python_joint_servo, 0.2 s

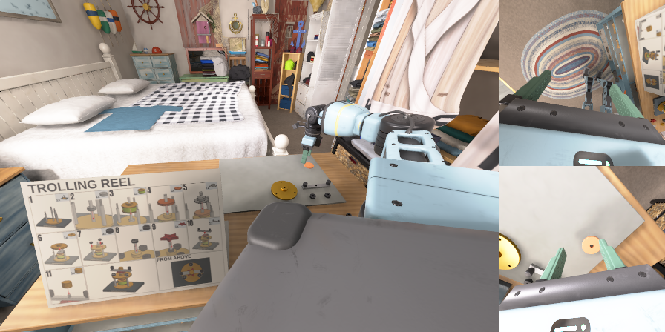R joints 107 98 -91 66 -84 80 -32, 292 -775 64, 1 -1 -100, 0 -100 1, 62. L joints 4 137 41 105 134 -86 40, 436 283 339, 0 0 -100, 0 -100 0, 110. Torso joints 404. Base. Head -57 37. Camera 161 -73 504, 43 -67 -60, -84 -54 0
right.servo_j([1.864, 1.705, -1.581, 1.146, -1.469, 1.398, -0.567])
right.gripper.move(0.062)
left.servo_j([0.074, 2.400, 0.709, 1.827, 2.331, -1.505, 0.692])
left.gripper.move(0.110)
torso.move(0.404)
base.move(0.000, 0.000, 0.000)
head.move(-0.999, 0.640)

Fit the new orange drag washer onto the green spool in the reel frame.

right.servo_j([1.884, 1.703, -1.636, 1.074, -1.449, 1.378, -0.638])
left.servo_j([0.070, 2.399, 0.707, 1.829, 2.329, -1.501, 0.692])
torso.move(0.405)
